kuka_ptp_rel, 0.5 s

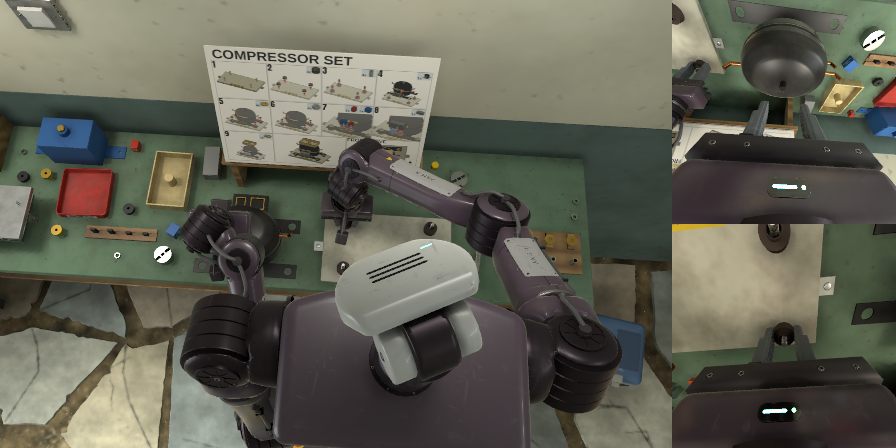R joints 55 -5 -86 54 -72 -32 142, 429 79 34, 0 0 -100, 0 100 0, 27. L joints -22 -8 10 139 43 -92 -55, 359 312 211, 41 0 -91, 0 100 0, 44. Torso joints 901. Base. Camera -20 76 1339, 32 2 -95, 6 -100 0

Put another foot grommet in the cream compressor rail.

R: PTP_REL {A1 -0.52, A2 -0.35, A3 -0.43, A4 -1.11, A5 1.03, A6 0.03, A7 -0.90}
R: GRIP(44.2)
L: PTP_REL {A1 0.09, A2 0.06, A3 0.02, A4 -0.09, A5 -0.02, A6 -0.05, A7 0.05}
